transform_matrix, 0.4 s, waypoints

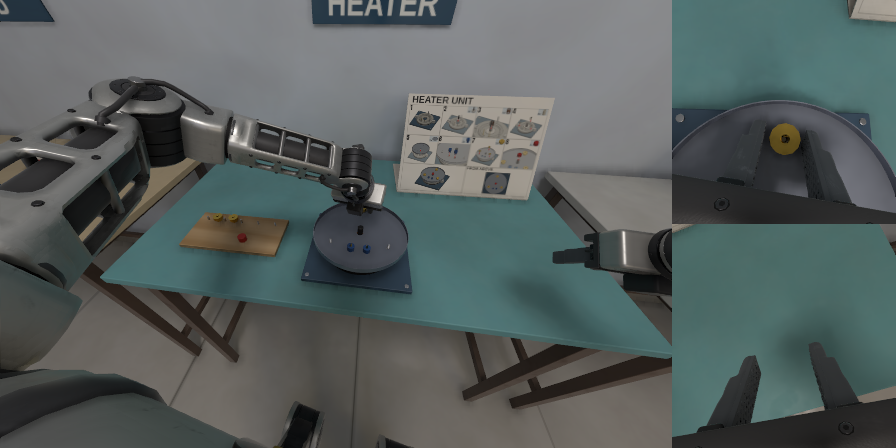R 450 -300 955, 57 4 -82, 6 -100 0, 45. L 570 89 881, 55 -2 -83, -4 -100 0, 34. Base. Head 17 44. Camera 119 24 1257, 69 21 -70, 29 -96 0
right matrix: 0.819 0.065 0.571 0.450 0.052 -0.998 0.038 -0.300 0.572 -0.001 -0.820 0.955; gripper: 0.045
left matrix: 0.832 -0.037 0.553 0.570 -0.029 -0.999 -0.024 0.089 0.554 0.004 -0.833 0.881; gripper: 0.034
base: 0.000 0.000 0.000
head: 0.293 0.770

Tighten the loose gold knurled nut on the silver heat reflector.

right matrix: 0.817 0.061 0.574 0.450 0.050 -0.998 0.036 -0.299 0.575 -0.001 -0.818 0.955; gripper: 0.046
left matrix: 0.952 0.178 0.249 0.573 0.184 -0.983 0.001 0.090 0.245 0.044 -0.968 0.879
base: -0.001 0.000 0.000
head: 0.281 0.769
